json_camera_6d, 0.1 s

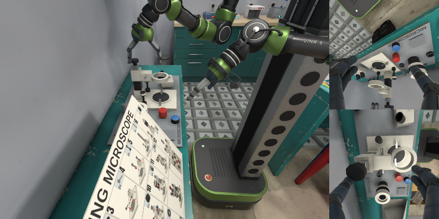R -87 -222 707, 2 79 62, 100 -2 -1, 118, tips 0 -72 143, 12 63 147, -12 63 147. L 137 -75 604, -35 48 81, -68 46 -57, 109, tips 0 64 146, 12 -63 147, -12 -62 147. Base. Camera 1279, -2 -79 -62
{"right": {"position": [-0.087, -0.222, 0.707], "rotation": [-0.010, -0.617, 0.787, 1.000, -0.024, -0.006], "gripper": 0.118, "thumb": [0.000, -0.072, 0.143], "index": [0.012, 0.063, 0.147], "middle": [-0.012, 0.063, 0.147]}, "left": {"position": [0.137, -0.075, 0.604], "rotation": [0.645, 0.746, -0.165, -0.682, 0.464, -0.566], "gripper": 0.109, "thumb": [0.000, 0.064, 0.146], "index": [0.012, -0.063, 0.147], "middle": [-0.012, -0.062, 0.147]}, "base": [0.000, 0.000, 0.000]}

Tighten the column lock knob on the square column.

{"right": {"position": [-0.093, -0.230, 0.718], "rotation": [0.004, -0.618, 0.786, 1.000, -0.010, -0.013], "gripper": 0.118, "thumb": [0.000, -0.072, 0.143], "index": [0.012, 0.062, 0.147], "middle": [-0.012, 0.063, 0.146]}, "left": {"position": [0.137, -0.075, 0.604], "rotation": [0.645, 0.746, -0.166, -0.682, 0.463, -0.566], "gripper": 0.109, "thumb": [0.000, 0.064, 0.145], "index": [0.012, -0.063, 0.147], "middle": [-0.012, -0.063, 0.147]}, "base": [0.000, 0.000, 0.000]}
